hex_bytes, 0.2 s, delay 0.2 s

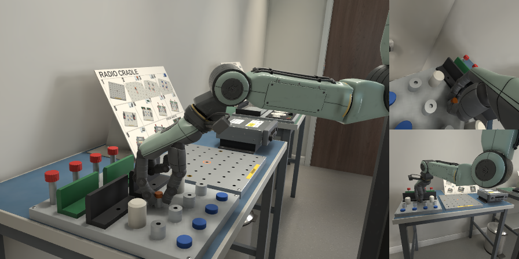R -57 290 591, 0 100 0, -100 0 7, 8, tips 20 43 149, 31 70 150, 8 71 150, -13 49 73. Base. Camera 1157, 1 24 97, 100 -5 0

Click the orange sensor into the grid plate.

8008007E5800800800FFF8048167FC8008008007F97F27FF80080B7DB800800800
